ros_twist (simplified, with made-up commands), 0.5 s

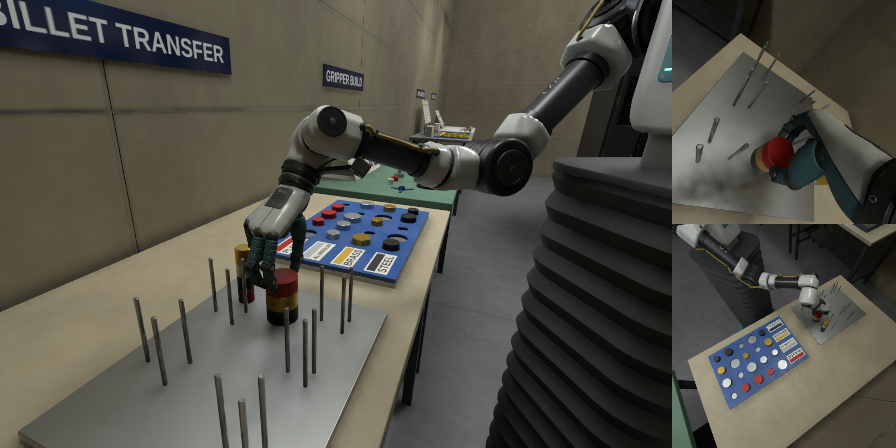R 610 -88 79, 0 0 -100, 68 74 0, 44, tips 15 18 124, 24 77 125, 6 77 125, -10 40 63, -21 39 57. Base. Camera 613 395 339, -17 -93 -34, -99 17 3

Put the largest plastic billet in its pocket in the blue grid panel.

twist: {linear: {x: -0.002, y: -0.023, z: 0.033}, angular: {x: 0.00, y: 0.00, z: 0.00}}
gripper: {position: 0.029}
thumb: {thumb_x: 0.000, thumb_y: -0.006, thumb_z: 0.004}
index: {index_x: 0.000, index_y: -0.004, index_z: -0.001}
middle: {middle_x: 0.000, middle_y: -0.004, middle_z: 0.001}
ring: {ring_x: 0.000, ring_y: 0.000, ring_z: -0.009}
little: {little_x: 0.000, little_y: 0.000, little_z: -0.006}
cmd_vel: {linear: {x: 0.000, y: 0.000}, angular: {z: 0.000}}
